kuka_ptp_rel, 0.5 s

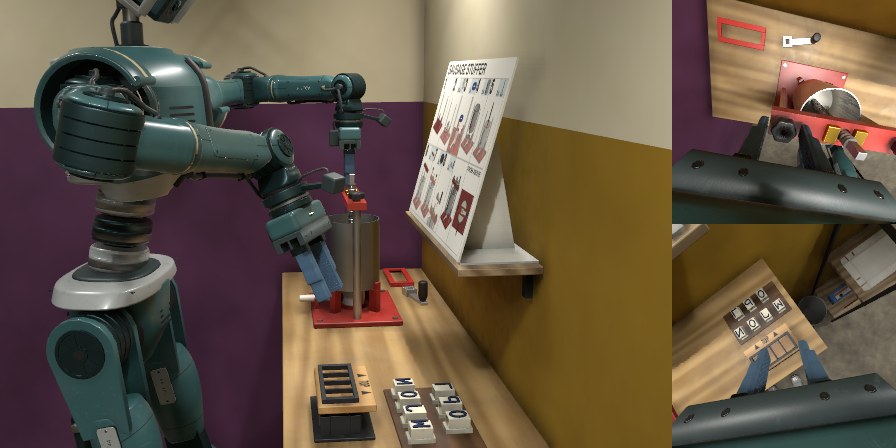R joints 86 70 -100 136 -127 78 86, 392 -266 1026, 41 -10 -91, -23 -97 0, 40. L joints 111 84 -108 114 -87 91 -143, 371 405 1087, 0 0 -100, 13 -99 0, 43. Torso joints 500. Base. Camera 504 -1284 1326, -10 98 -20, 100 9 -1

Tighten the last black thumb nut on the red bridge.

L: PTP_REL {A1 -0.90, A2 0.11, A3 1.00, A4 0.05, A5 -0.06, A6 0.04, A7 15.54}
